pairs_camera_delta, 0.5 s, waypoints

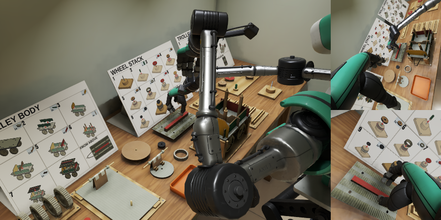R 49 6 1327, 4 85 52, -79 -29 54, 30, tips 15 24 124, 24 69 126, 6 69 125, -10 40 66, -21 39 60. L 88 -72 831, -1 83 55, 13 55 -83, 96, tips 15 12 123, 21 -106 124, 4 -106 125, -13 -107 122, -28 -104 102. Base. Camera 812, 1 -83 -55

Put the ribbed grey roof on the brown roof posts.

R: position x=+0 y=+34 z=+24 rotation rx=+0.5 ry=+0.0 rz=+0.0 grip=+1 thumb thumb_x=+0 thumb_y=+0 thumb_z=+0 middle middle_x=+0 middle_y=+0 middle_z=+0 ring ring_x=+0 ring_y=+0 ring_z=+0 little little_x=+0 little_y=+0 little_z=-1 | L: position x=+0 y=+0 z=+0 | base forward=+0 left=+0 turn_left=+0.0
